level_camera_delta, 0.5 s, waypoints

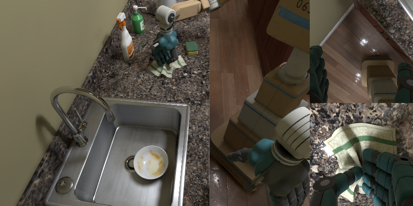R 11 738 923, -1 100 1, -71 -1 71, 0, tips 0 -10 176, 43 14 182, 14 14 182, -14 14 182, -43 13 182. L 252 613 199, 0 100 0, -58 0 82, 156, tips 0 97 180, 43 -93 183, 14 -93 183, -14 -93 183, -43 -93 183. Camera 1650, -6 77 64, 100 8 0

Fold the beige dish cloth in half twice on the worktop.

R501460501500500500500t500510495i500495498m500495498r500495498l500495498 L500500500500500500500
